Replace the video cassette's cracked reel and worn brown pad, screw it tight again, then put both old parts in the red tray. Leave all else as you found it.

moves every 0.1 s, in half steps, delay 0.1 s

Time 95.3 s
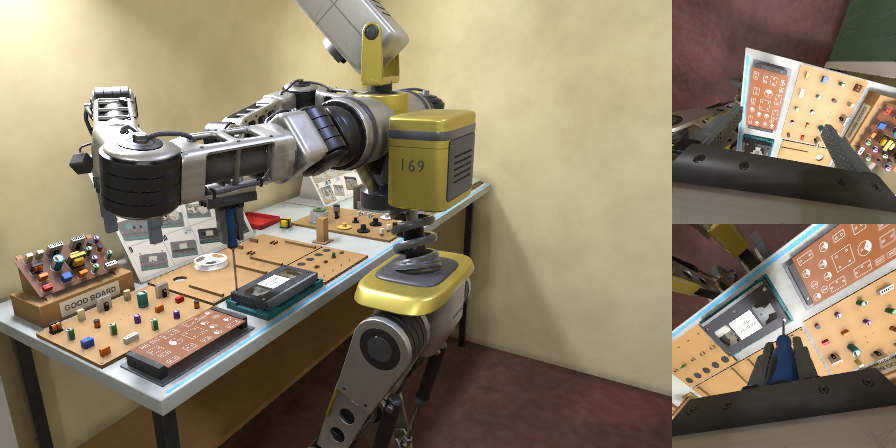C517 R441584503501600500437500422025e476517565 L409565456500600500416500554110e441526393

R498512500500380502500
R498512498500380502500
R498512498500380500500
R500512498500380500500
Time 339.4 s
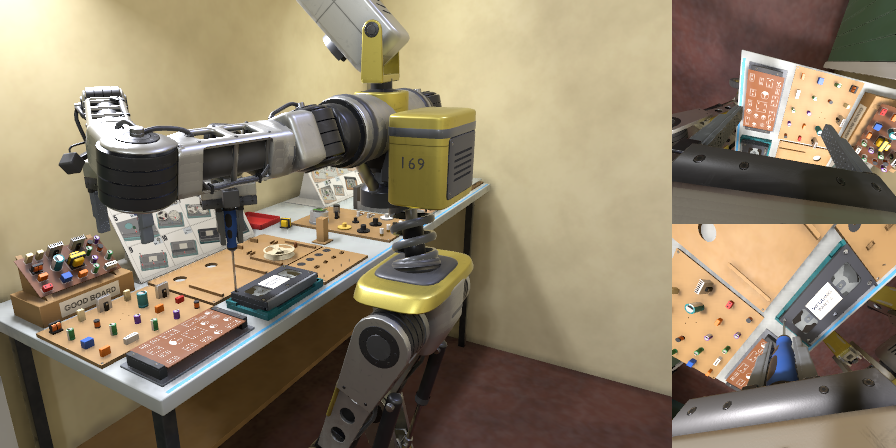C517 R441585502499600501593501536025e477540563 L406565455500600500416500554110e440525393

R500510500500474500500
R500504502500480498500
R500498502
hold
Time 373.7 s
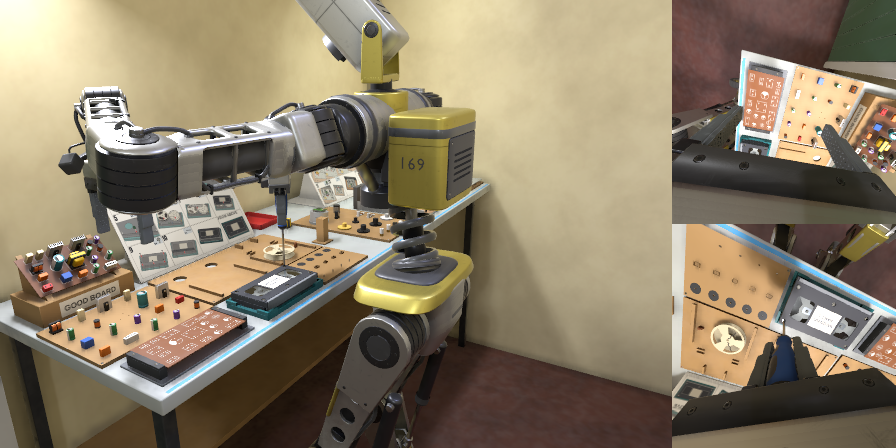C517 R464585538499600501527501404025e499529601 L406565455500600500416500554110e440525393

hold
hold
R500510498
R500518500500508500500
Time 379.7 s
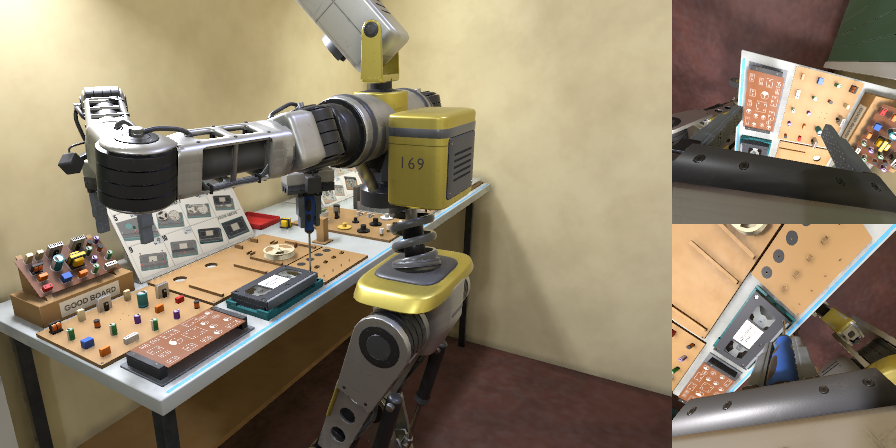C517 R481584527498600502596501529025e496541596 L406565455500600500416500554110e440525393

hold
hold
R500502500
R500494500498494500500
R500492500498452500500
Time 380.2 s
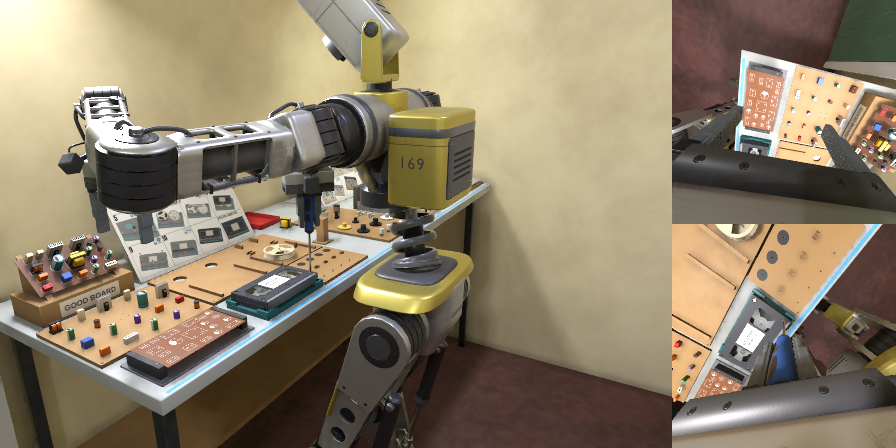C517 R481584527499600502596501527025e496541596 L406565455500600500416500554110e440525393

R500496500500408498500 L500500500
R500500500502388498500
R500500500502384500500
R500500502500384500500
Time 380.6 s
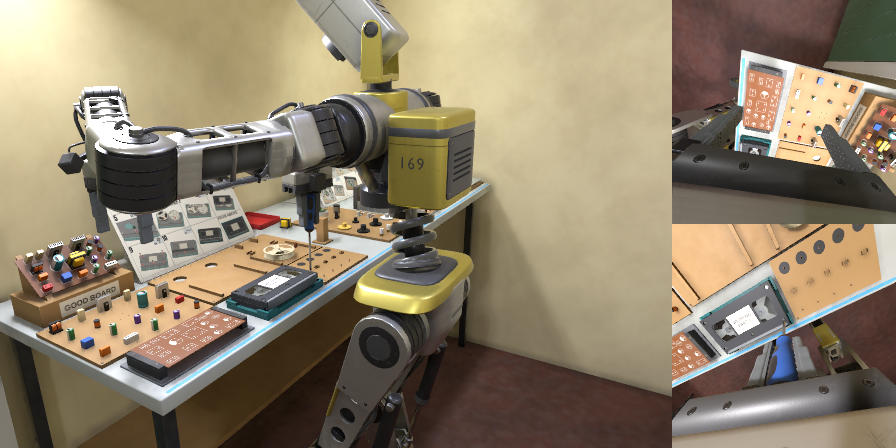C517 R481584527499600501556500583025e496538596 L406565455500600500416500554110e440525394

R500498502500384498500
R500500502502384498500
R502500502502384500500
R502500500500384500500
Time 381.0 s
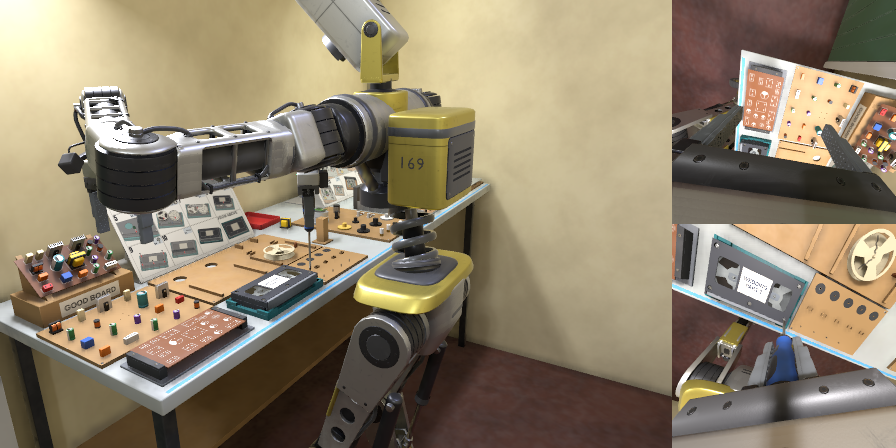C517 R481584527499600501471498596025e496535597 L406565455500600500416500555110e440525394

R500500500500384498500
R498500502502382498500
R498500502502382498500
R498500502502384498500
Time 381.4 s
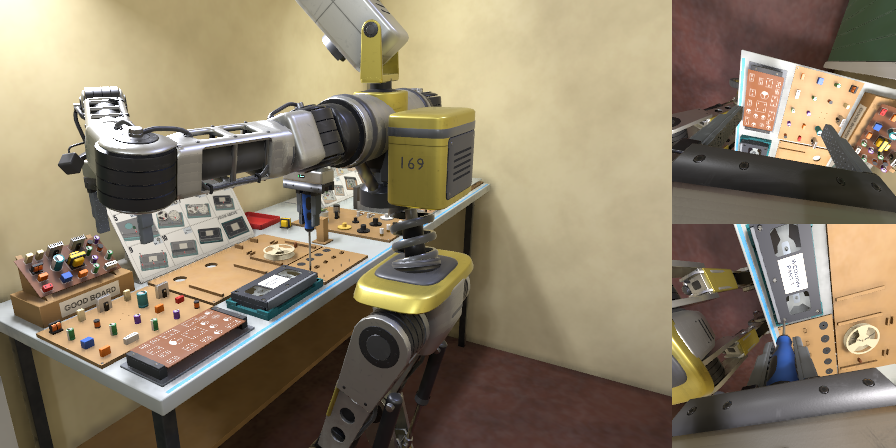C517 R481584527499600501407499537025e496533597 L406565455500600500416500555110e440525394

R498500502500384500500
R498500500500384500500
R498500500502384498500
R500500498502384498500
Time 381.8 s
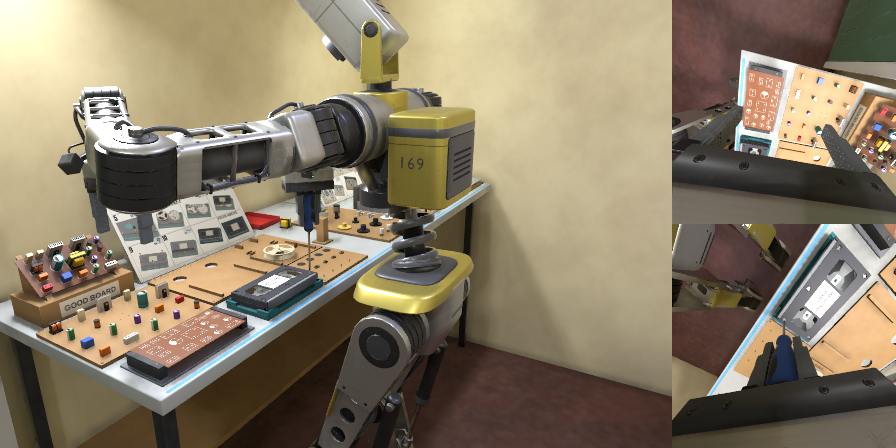C517 R481584528499600501413499451025e496531598 L406565455500600500416500555110e440525394

R500500498502384498500
R500500498502384498500
R500500498502384498500e498486502
R500500498500384498500
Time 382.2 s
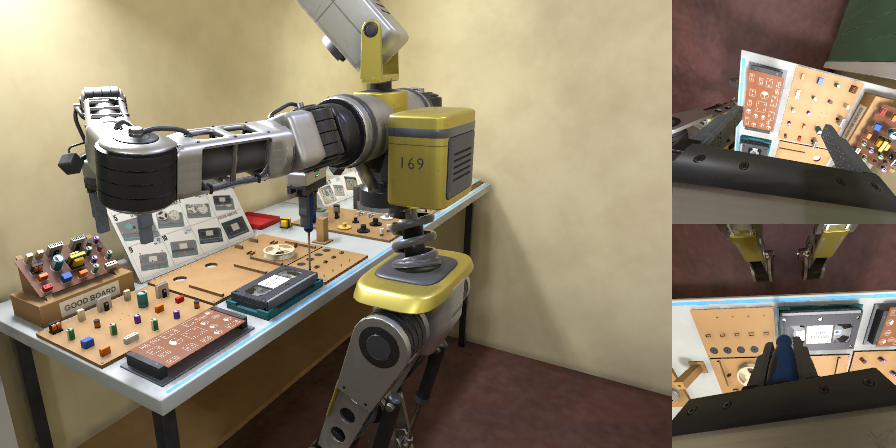C517 R481584527499600501483501401025e495528597 L406565455500600500416500554110e440525393

R500500498500382498500
R500500500502382498500
R500500500502392500500
R500506500500434500500
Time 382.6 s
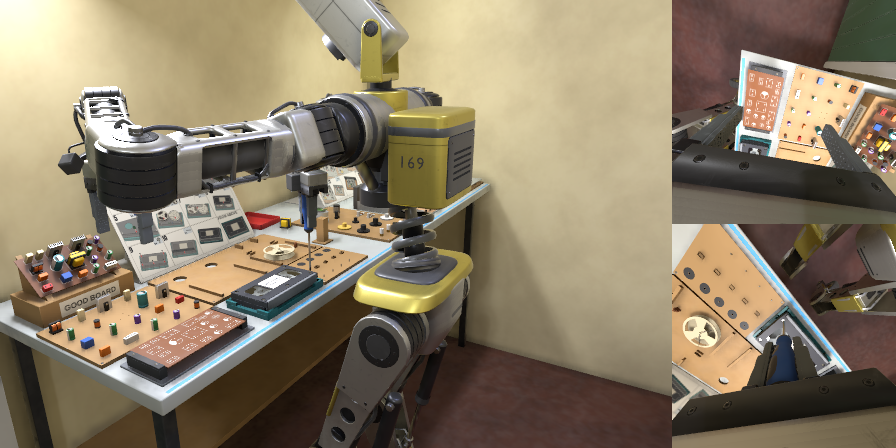C517 R481584527499600501566502425025e495527597 L406565455500600500416500554110e440524393

R500514500500486500500
R500510500500546500500
R500510500500594502500
R500510502498614502500
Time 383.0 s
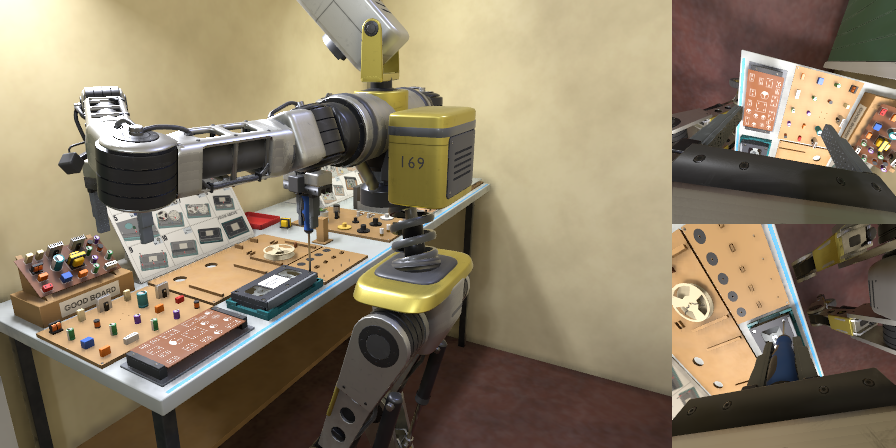C517 R481584527499600502562502421025e495528597 L406565455500600500416500554110e440524393

R500510504498618502500
R500510504498620502500
R500512502498620500500
R500512502498620500500
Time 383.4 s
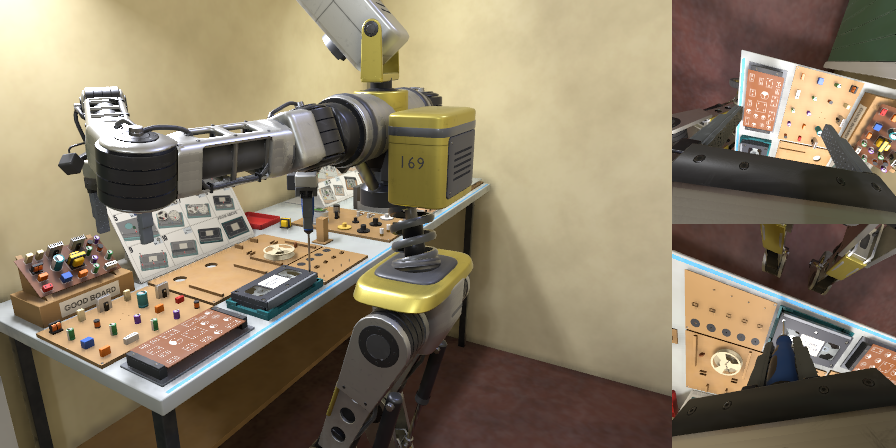C517 R481584527498600501478501403025e496531597 L406565455500600500416500554110e440524393

R502510502498620500500
R504510502498620502500e504512500
R504510502500620502500
R502510502498620500500
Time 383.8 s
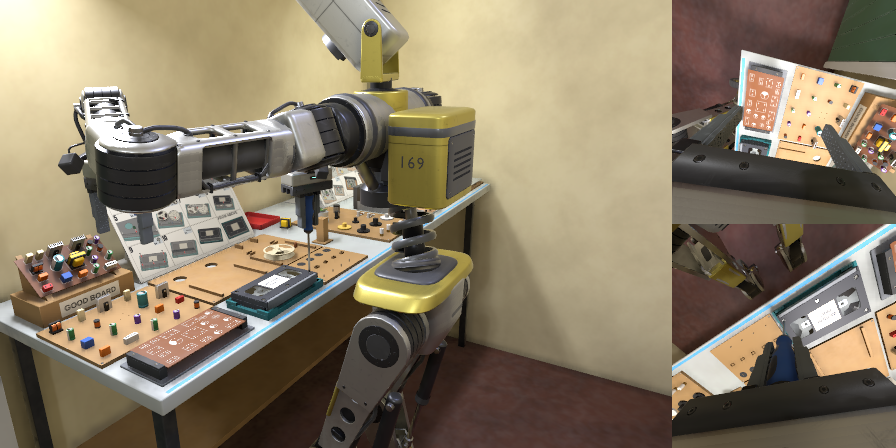C517 R481584527498600501410499457025e496533597 L406565455500600500416500554110e440525393

R502510502498618500500
R502510500498618500500
R502510500498620500500
R502510500498620500500
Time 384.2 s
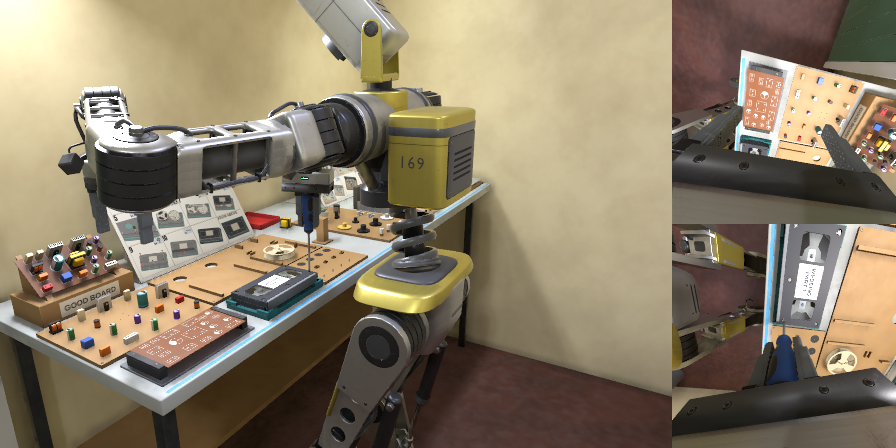C517 R481584527498600501410498543025e496536597 L406565455500600500416500554110e440525393

R502510498498620500500
R502510498498620500500
R502510498498620500500e502512500
R502510498498618502500e500492504
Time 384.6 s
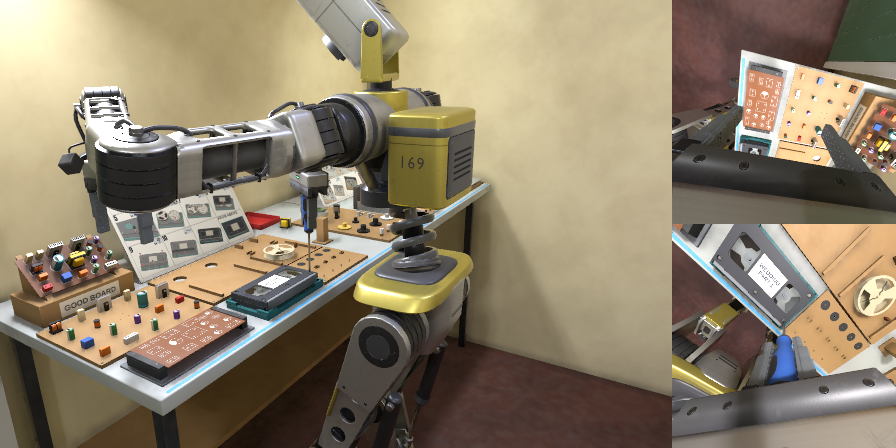C517 R481585527498600502478498598025e496539596 L406565455500600500416500554110e440525393

R500512498498618502500e500496502
R500510498496620500500
R500510498496620502500
R500510498498620502500
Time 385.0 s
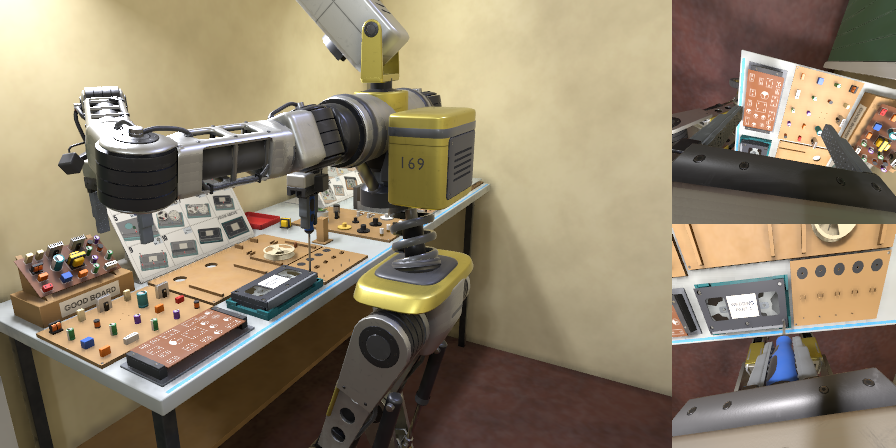C517 R481585527499600502562500578025e496539596 L406565455500600500416500554110e440525394

R498510498498612502500
R498510500498570500500
hold
hold
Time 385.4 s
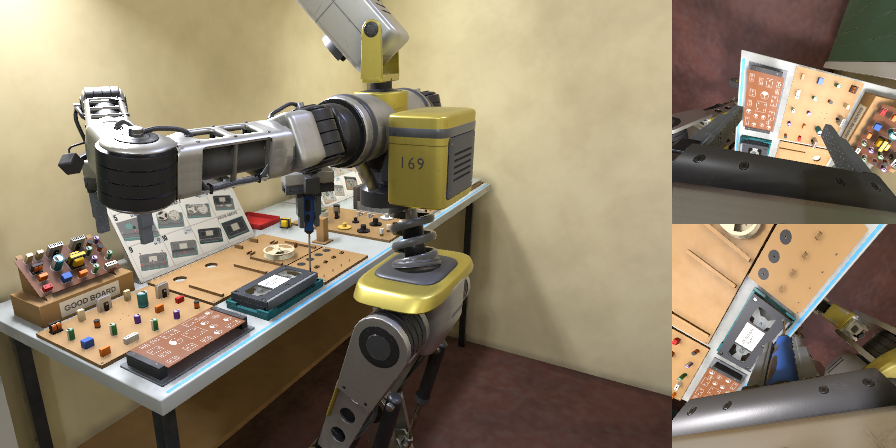C517 R481585527499600502597500526025e496542595 L406565455500600500416500554110e440525393

hold
R500502500e501492506
R502496500498494500500e499474506
R502494500500452500500e497466508
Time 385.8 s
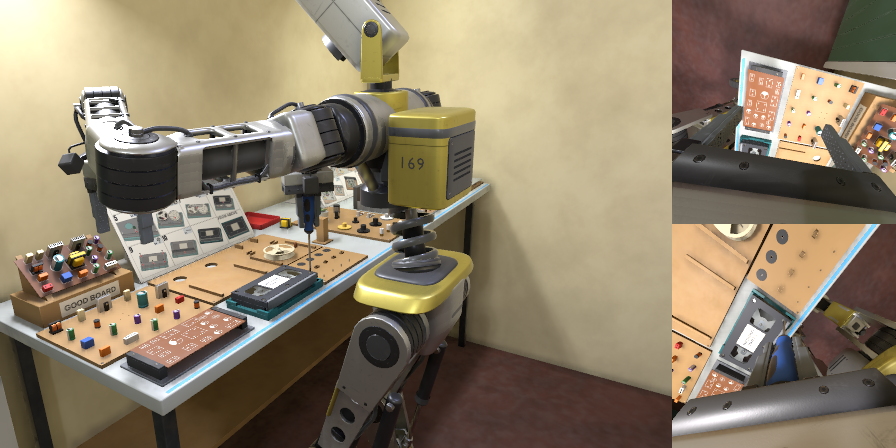C517 R481585527499600501596501526025e496539596 L406565455500600500416500554110e440525393

R502496500502408500500
R500498500500388498500
R500500500500384498500
R500500502502384500500
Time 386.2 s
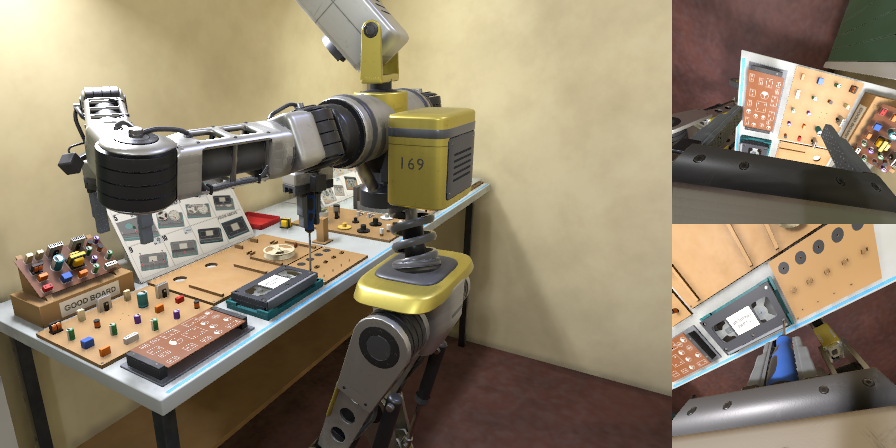C517 R481584527499600501557500582025e496535597 L406565455500600500416500554110e440525394

R500500502502384500500
R500500502502384498500
R500498502502384498500
R500498500500384498500
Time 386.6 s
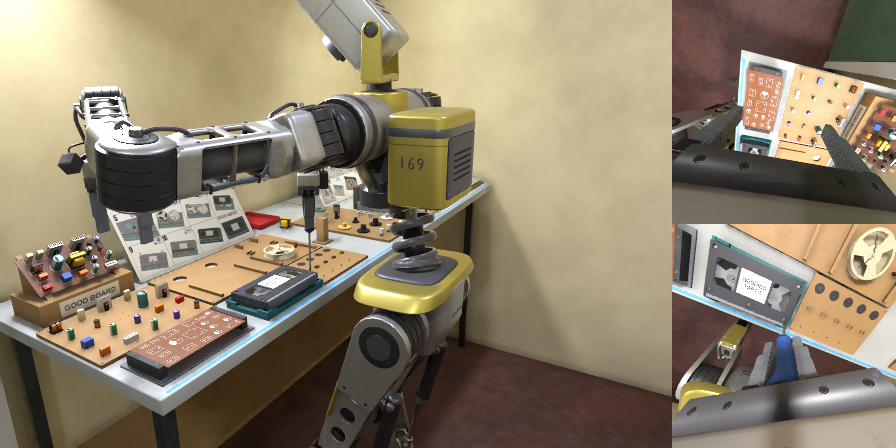C517 R481584527499600502472498596025e496533597 L406565455500600500416500554110e440525394

R500500500500382498500
R498502502502382498500
R498500502502384498500e500484504
R498500500500384498500
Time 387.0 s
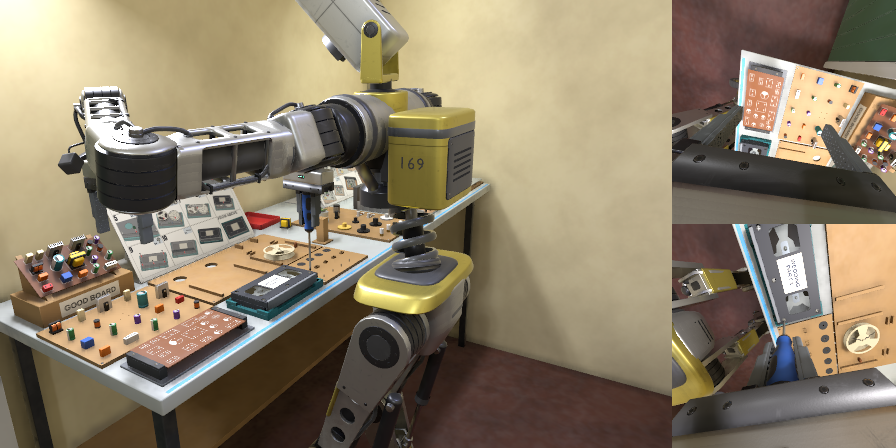C517 R481584528499600501408498538025e496530598 L406565455500600500416500555110e440525394

R500500500500384498500
R500500500500384498500
R498500500500384500500
R498500500502384500500
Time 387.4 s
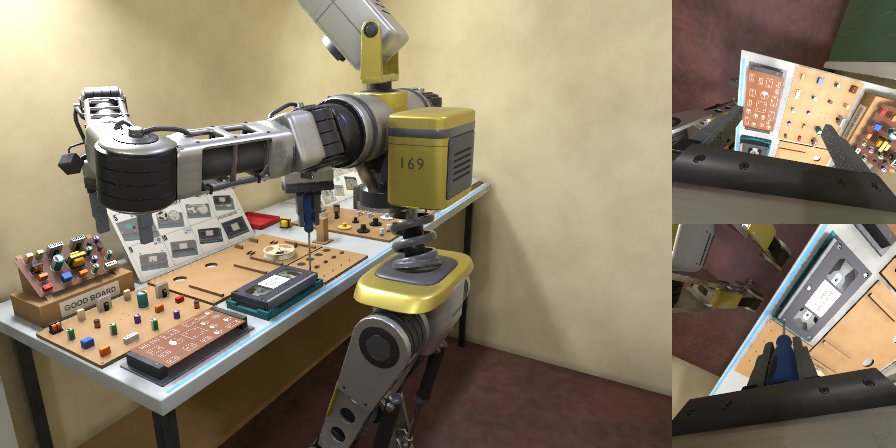C517 R481584527499600501412500452025e496528598 L406565455500600500416500555110e440525394

R500498498502382498500
R500498498502382498500
R498498500502384498500
R500500500502384498500
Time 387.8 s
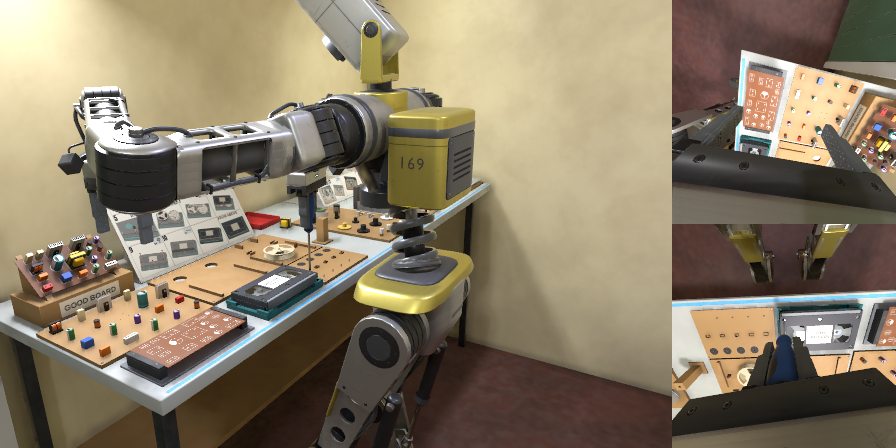C517 R481584527499600501483501401025e495527597 L406565455500600500416500554110e440525394

R500500498500384498500e498488498
R502500498500382498500
R502500500502390500500
R500508500502434500500
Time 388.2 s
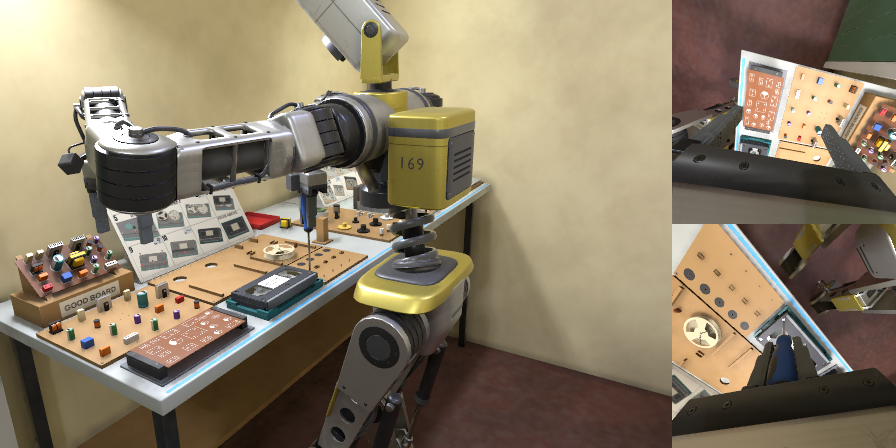C517 R481584527499600501566501425025e495525597 L406565455500600500416500554110e440525394

R500512500500486500500
R500510500498546500500
R500510500498594502500
R500510500498614502500
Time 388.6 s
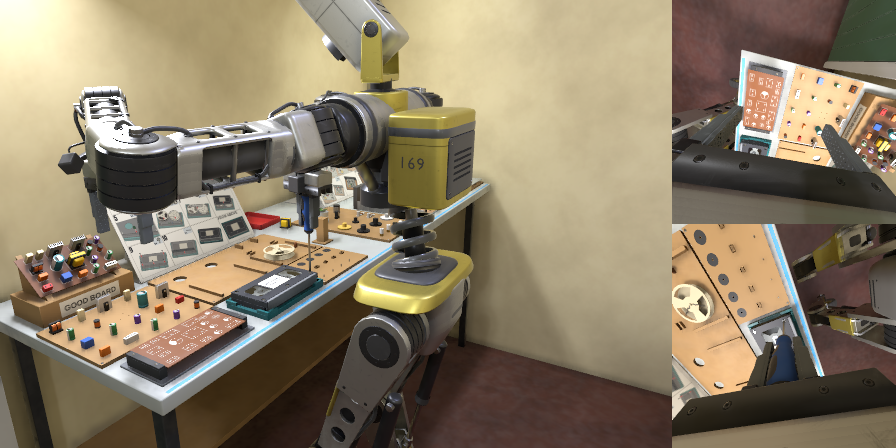C517 R481585527499600502561502421025e495526597 L406565455500600500416500554110e440525394

R498510502498618502500
R498510502498620502500
R500510502498620502500
R500510504498620502500
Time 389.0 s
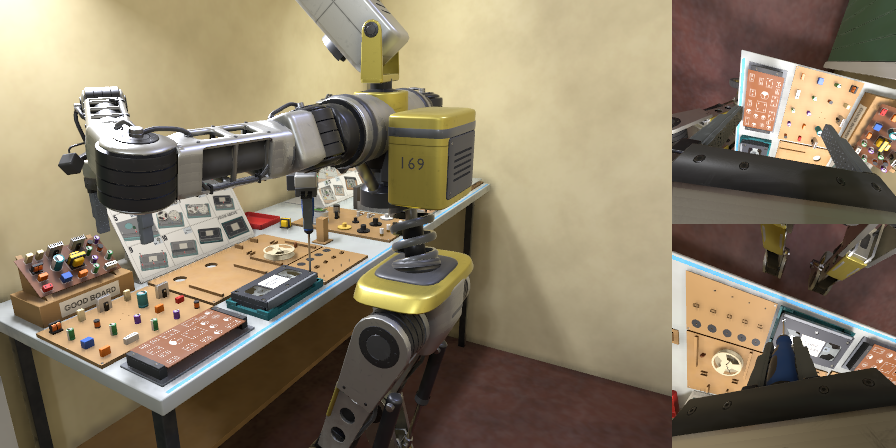C517 R481585527499600502477501403025e495529597 L406565455500600500416500554110e440525393

R500510504498620502500
R502510502500620502500e502508502
R502510502500620502500
R502510502500620502500
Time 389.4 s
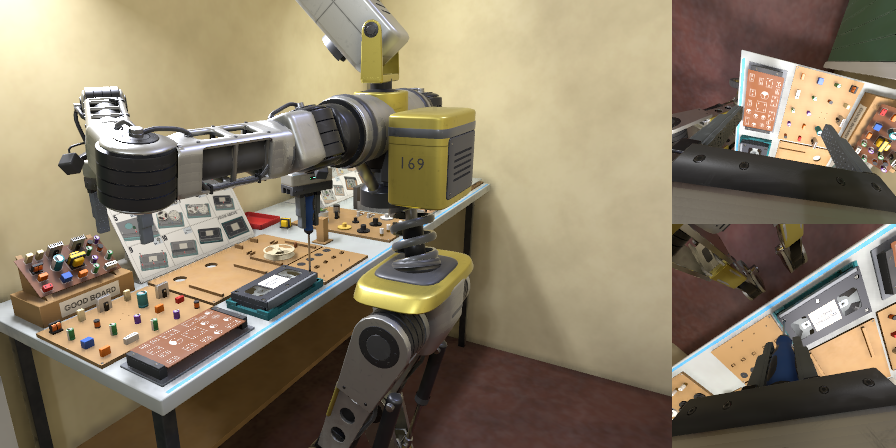C517 R481585527499600501410499457025e496530598 L406565455500600500416500554110e440525393

R502510502500620500500
R502510502500620500500
R502510502500618500500
R502510502498618500500
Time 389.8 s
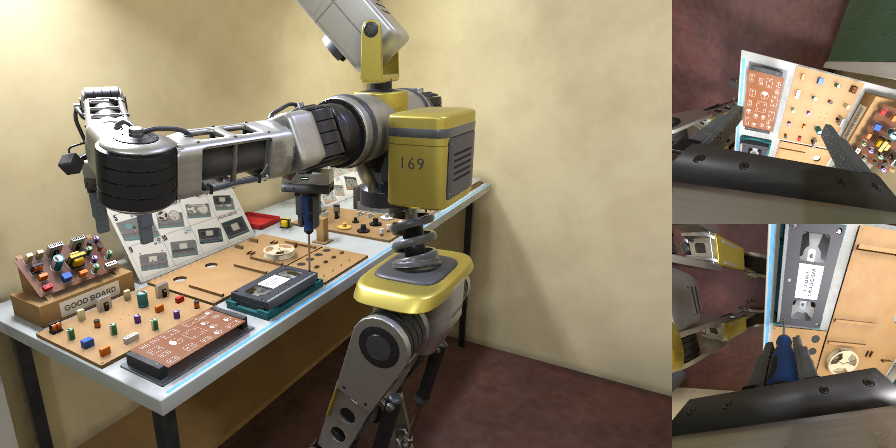C517 R481585527498600501410498544025e496533597 L406565455500600500416500554110e440525393

R502510500498620500500
R502510500500620500500
R502510500500620500500
R502510500498620500500
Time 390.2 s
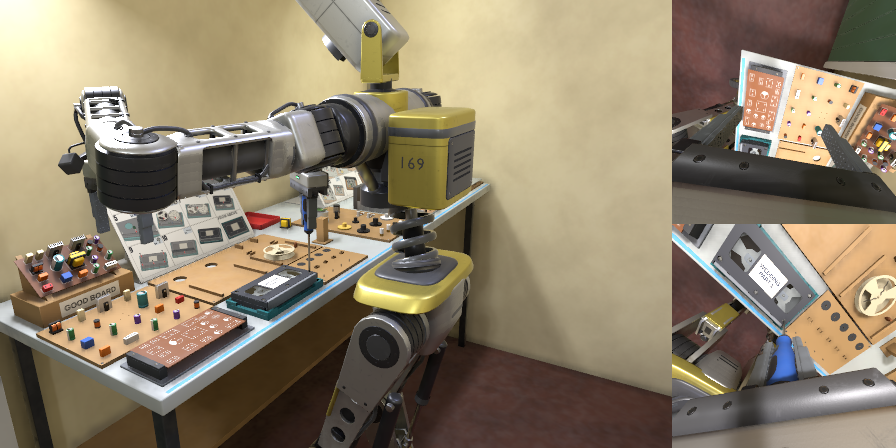C517 R481585527498600501478498598025e496537597 L406565455500600500416500554110e440525393

R502510500498620500500
R502510500498620500500e502516498
R500510500498618500500e500494502
R500510500498618500500e500494502
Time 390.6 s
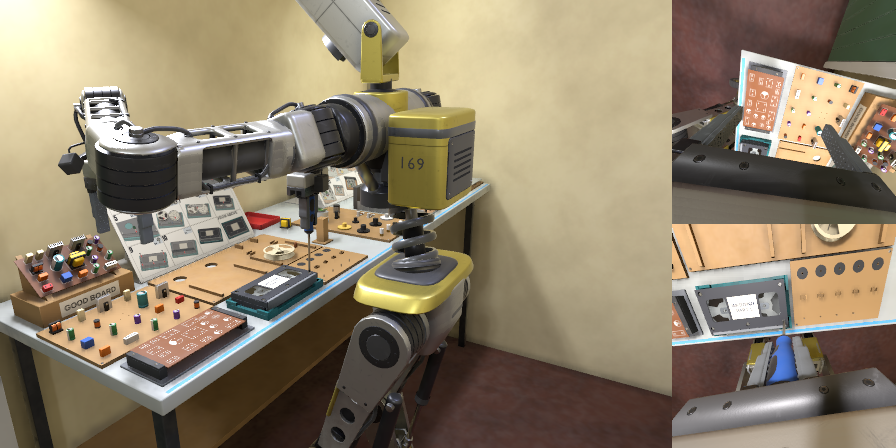C517 R481585527498600502563500578025e496538597 L406565455500600500416500554110e440525394

R500510498498612500500e500508498
R500510498498570500500
R500510500498526500500
hold
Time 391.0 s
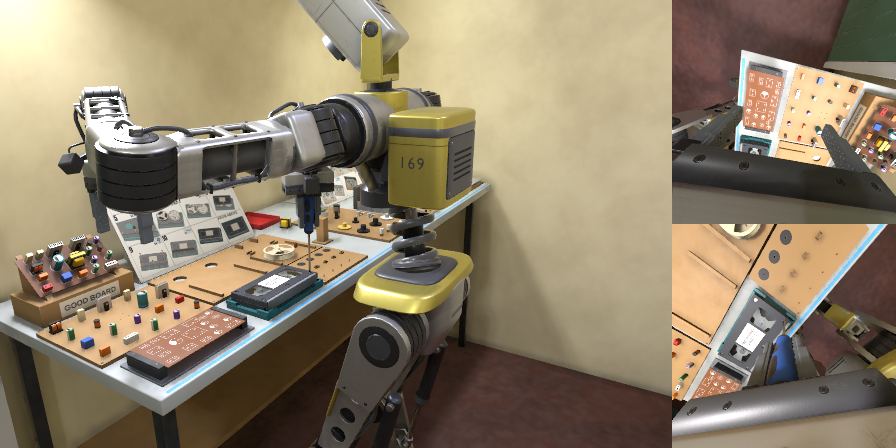C517 R481585527498600502597501525025e496539596 L406565455500600500416500555110e440525394

hold
R500502500
R502496500498492498500
R502494500500452498500
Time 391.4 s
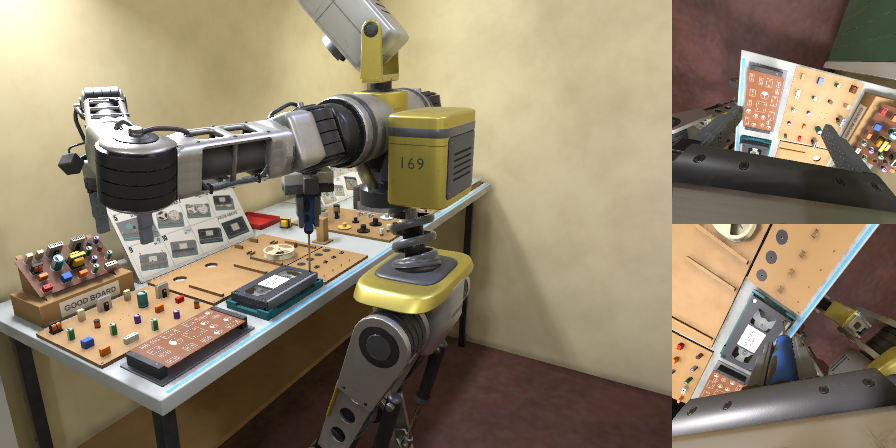C517 R481585527499600501596501527025e496539596 L406565455500600500416500554110e440525393

R500496500502408500500
R500498498500388500500
R500500500500384498500
R502500502502384498500
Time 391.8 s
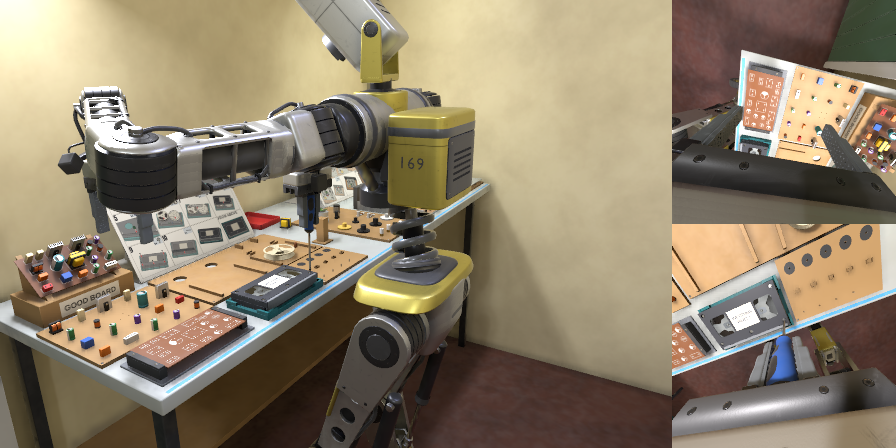C517 R481584527499600501549500587025e496536597 L406565455500600500416500554110e440525393

R500500502502384498500
R500500502500382498500
R500500502500384498500
R500498502500384500500
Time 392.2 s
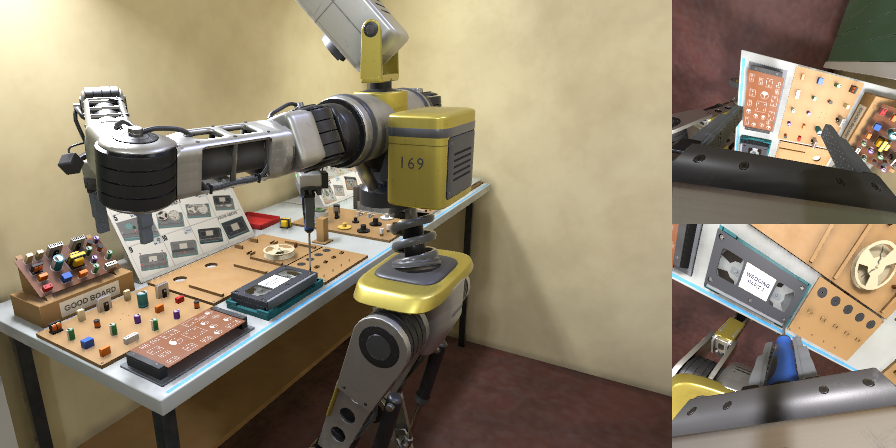C517 R481584527499600501462499593025e496533597 L406565455500600500416500554110e440525393

R500498500500384500500
R500500500502384500500
R498500500502382498500
R498500502502382498500
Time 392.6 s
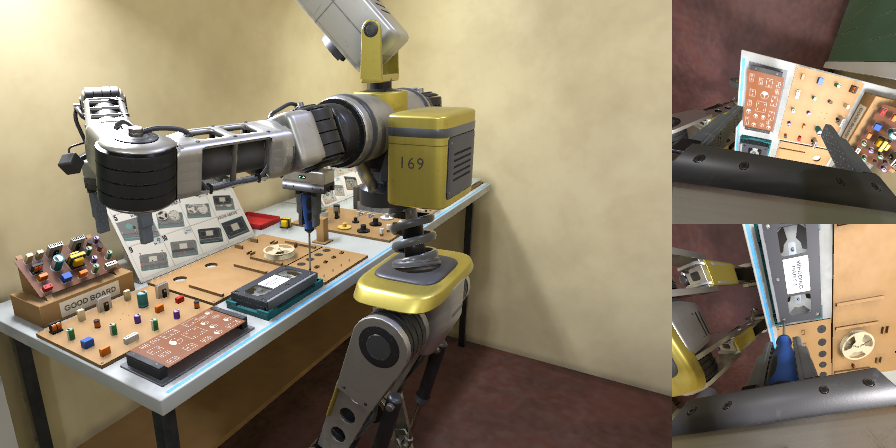C517 R481584527499600501404499528025e496531598 L406565455500600500416500554110e440525394

R498500502500384498500
R498500500500384498500
R498500500502384498500
R498500500502384500500e498484500
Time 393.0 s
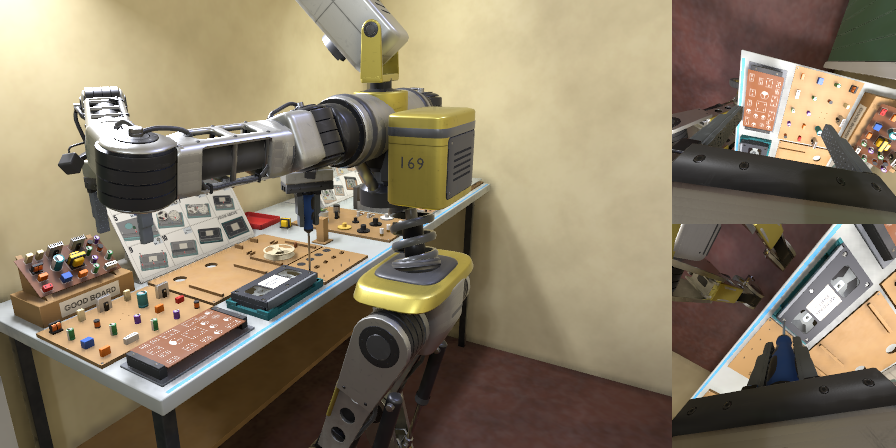C517 R481584528499600501418500443025e496529598 L406565455500600500416500554110e440525394

R500500498500384500500
R500500498502382498500
R500500500502382498500
R498500500502384498500
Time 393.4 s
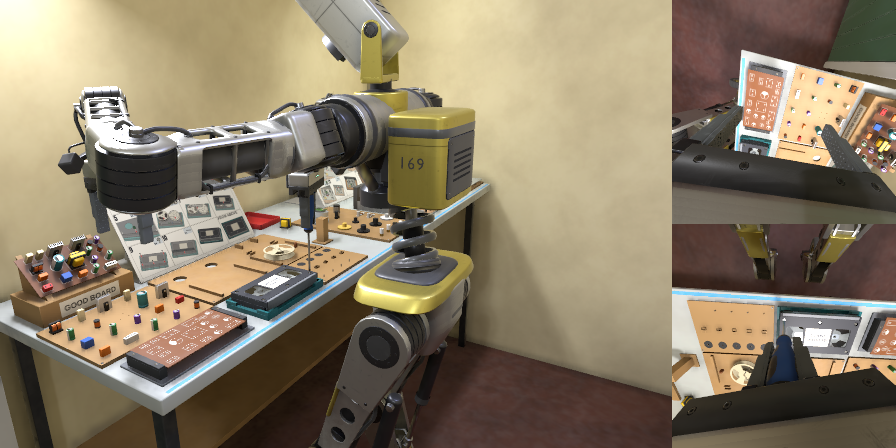C517 R481584527499600501494501400025e495527597 L406565455500600500416500554110e440525394

R500500498502384498500
R500500498500384498500
R500502498500392498500
R500506500502432500500
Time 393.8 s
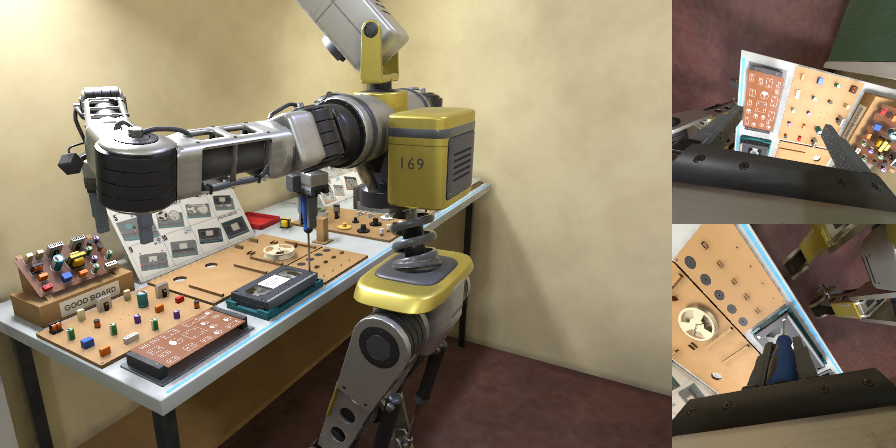C517 R481584527499600501572501430025e495526597 L406565455500600500416500554110e440525394

R500512500502484500500
R500510500500546500500
R500510502498596502500
R500510502498616502500
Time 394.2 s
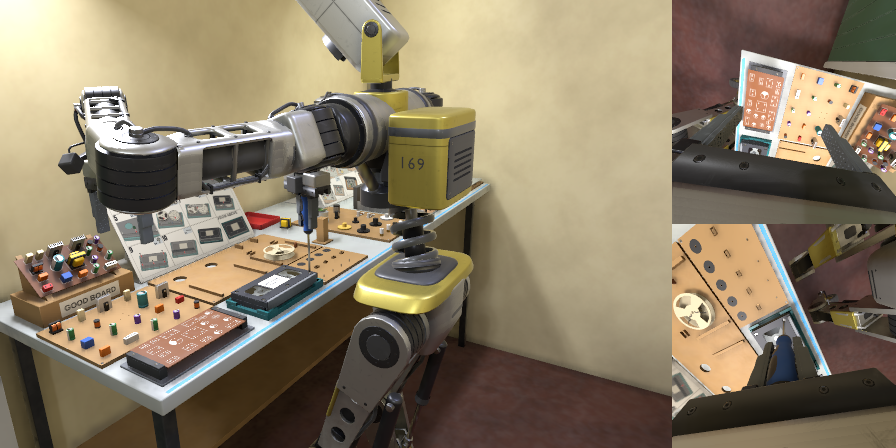C517 R481585527499600502561502420025e495526597 L406565455500600500416500555110e440525394

R500512502498618502500
R500510502498618502500
R502510502498620502500e505510507
R502510502498620502500
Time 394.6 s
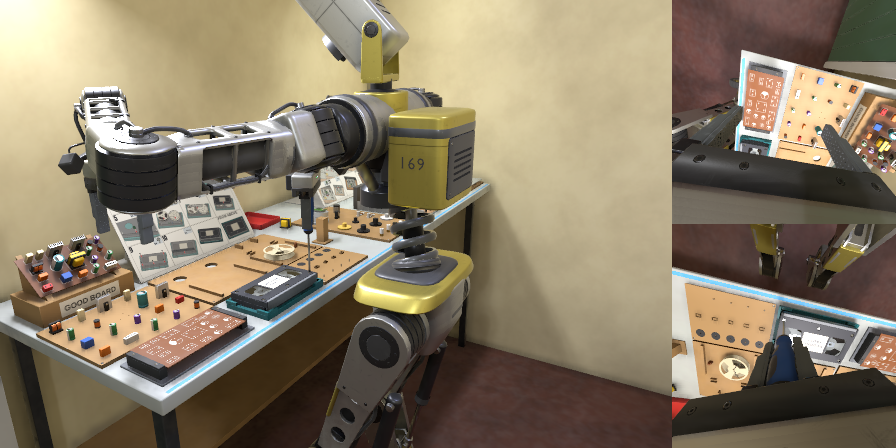C517 R481585527499600501465501406025e495528597 L406565455500600500416500555110e440525394

R502510502498620502500
R502510502498620502500
R502510502498620502500
R502510500498620502500
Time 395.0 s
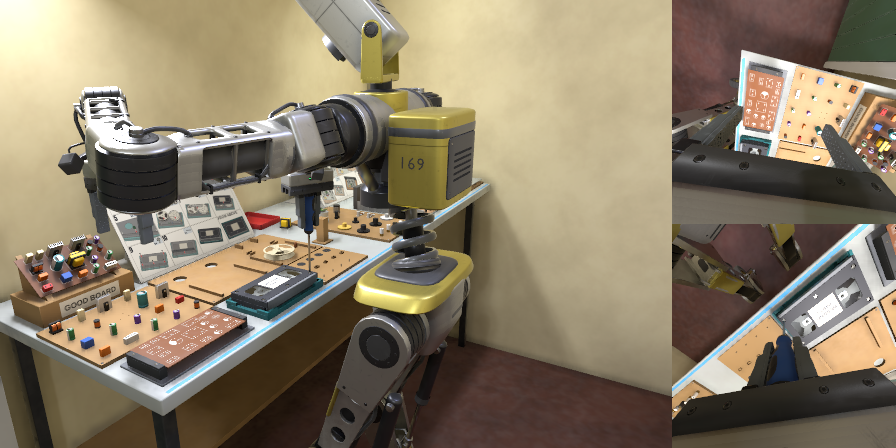C517 R481585528498600501405499468025e496531598 L406565455500600500416500554110e440525393

R500510500498620500500
R500510500498618500500
R502510500498620502500
R502510500498620502500
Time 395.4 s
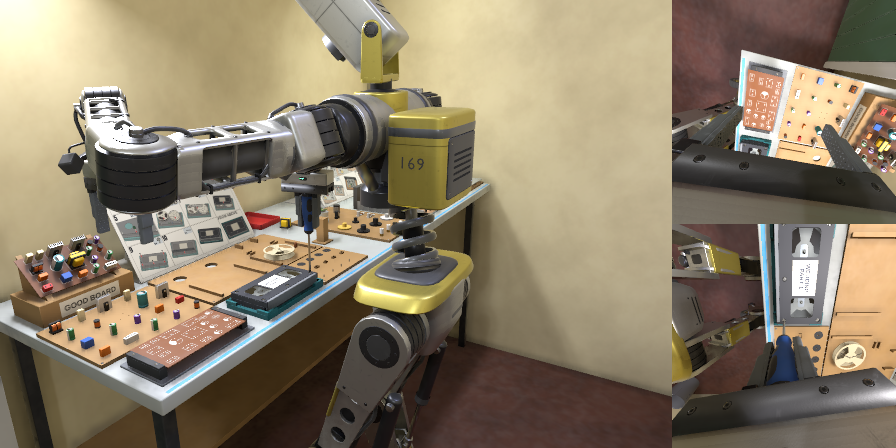C517 R481585527498600501416498554025e496534597 L406565455500600500416500554110e440525394

R502510500498620502500
R500510498498620500500
R500510498498620500500
R500510498498620500500
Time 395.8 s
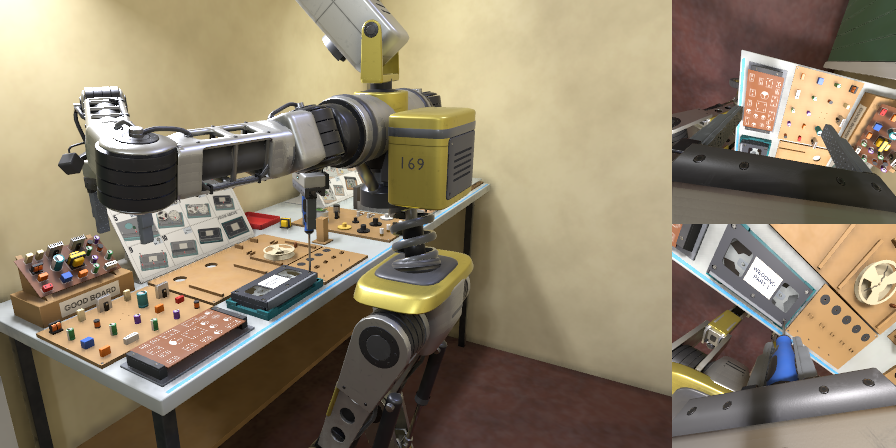C517 R481585527498600501490499600025e496538597 L406565455500600500416500554110e440525394

R500510500498618502500
R500510500498618502500e500494500
R500510500498620500500e500486504
R498510500498620500500
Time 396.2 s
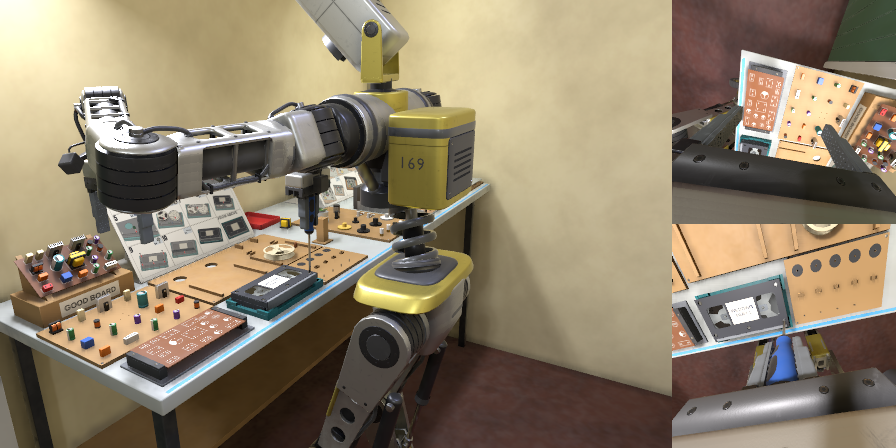C517 R481585527498600501563500578025e496539596 L406565455500600500416500554110e440525394

R500510500498612500500
R500510500498570500500
R500510500500526500500
hold
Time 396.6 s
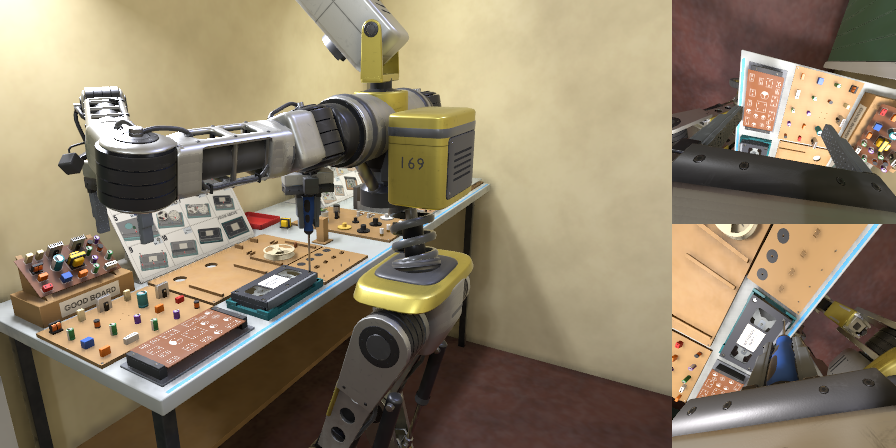C517 R481585527498600502597501524025e496540596 L406565455500600500416500555110e440525393

hold
R500502500
R500496500500494500500
R500494500500452498500
R502496500500406498500
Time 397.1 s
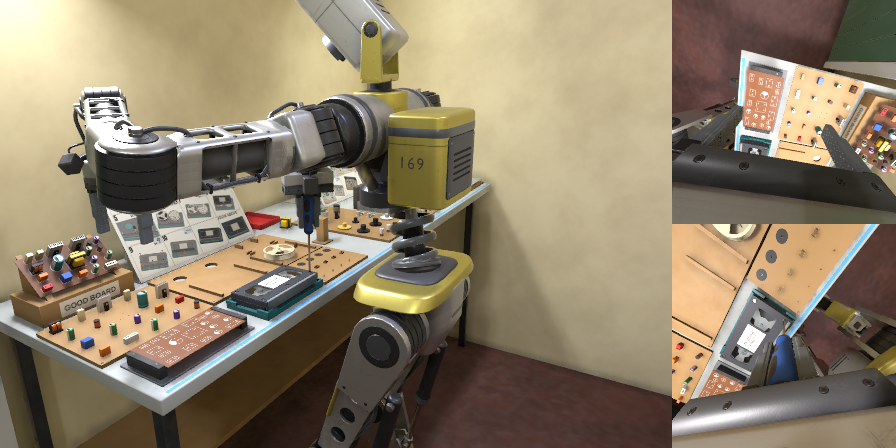C517 R481584527499600502595501531025e496539596 L406565455500600500416500554110e440525393

R502498500500388498500
R502500502502384500500
R500500502502384500500
R500500502500384498500
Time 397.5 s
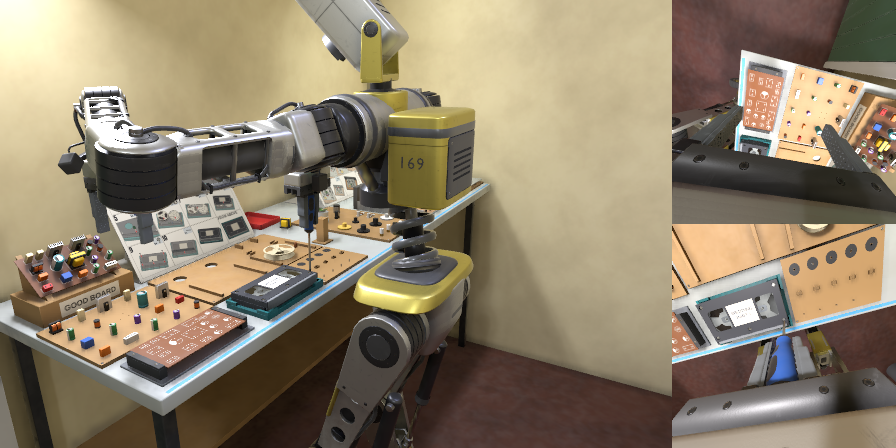C517 R481584527498600501539499592025e496536597 L406565455500600500416500554110e440525393

R500500502500384498500
R500500502502384498500
R500500502502384498500
R500498500500382498500
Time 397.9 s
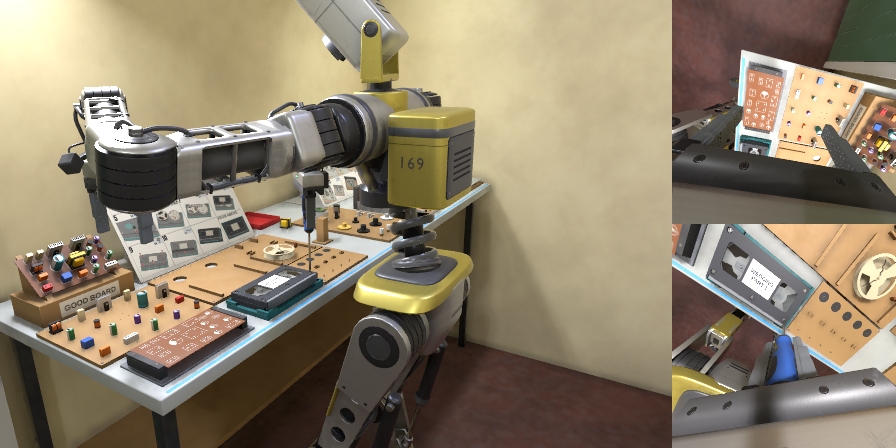C517 R481584527499600501453498588025e496533597 L406565455500600500416500554110e440525394

R500498500500382500500
R500500502500384500500
R500500502502384498500
R498500500502384498500
